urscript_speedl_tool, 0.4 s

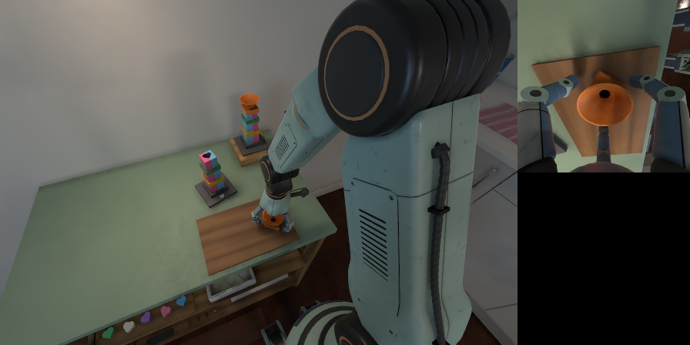R 50 633 341, 0 100 0, -28 0 -96, 82, tips 0 -48 147, 43 25 147, -42 24 147. Base. Camera 667, 0 76 65, 100 0 0

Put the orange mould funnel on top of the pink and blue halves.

speedl(in_tool([0.001, -0.002, 0.020, 0.00, 0.00, 0.00]), a=5)
rq_move(123)
set_thumb([0.000, 0.004, 0.000])
set_index([-0.004, -0.002, 0.000])
set_middle([0.004, -0.001, 0.000])
set_base([0.000, 0.000, 0.000])
